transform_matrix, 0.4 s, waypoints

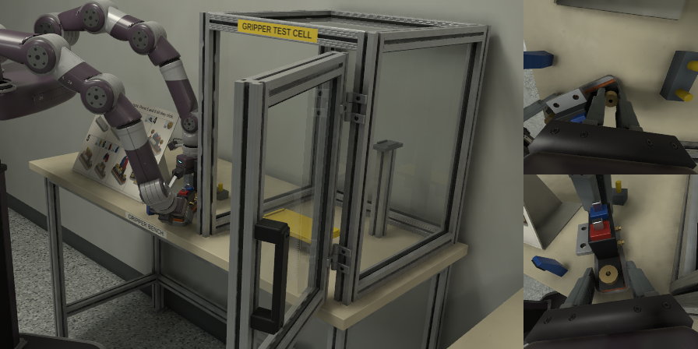R 499 2 21, 7 78 -62, 100 -9 0, 58. L 510 118 52, 0 0 -100, 64 77 0, 22. Base. Camera 965 -1600 711, -13 94 -32, 99 16 4
right matrix: 0.055 0.996 0.068 0.499 0.616 -0.087 0.783 0.002 0.785 -0.001 -0.619 0.021; gripper: 0.058
left matrix: -0.768 0.640 -0.004 0.510 0.640 0.768 -0.001 0.118 0.003 -0.004 -1.000 0.052; gripper: 0.022
base: 0.000 0.000 0.000

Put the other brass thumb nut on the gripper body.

right matrix: 0.060 0.996 0.066 0.499 0.618 -0.089 0.781 0.002 0.784 -0.006 -0.621 0.021; gripper: 0.040
left matrix: 0.070 0.997 -0.010 0.510 0.998 -0.070 0.005 0.118 0.004 -0.010 -1.000 0.052; gripper: 0.000
